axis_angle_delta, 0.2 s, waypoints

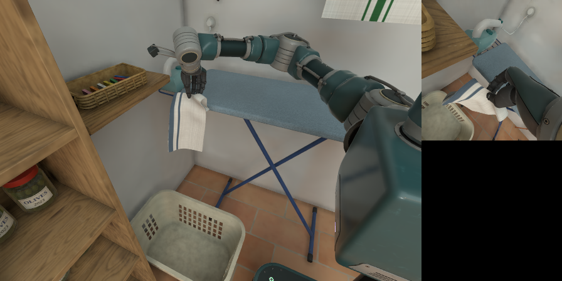R 591 -292 964, 6 2 -100, 32 -95 0, 1, tips 14 42 123, 21 57 126, 4 59 125, -13 52 122, -27 53 110. Camera 221 311 1320, 33 -70 -63, -91 -42 0

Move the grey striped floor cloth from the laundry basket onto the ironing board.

position: 0.0 0.0 0.0; gripper: 0.0; thumb: 0.3 1.9 -0.8; index: -0.1 -1.4 -0.5; middle: 0.0 -0.6 -0.2; ring: 0.0 -0.1 0.0; little: 0.0 0.0 0.0
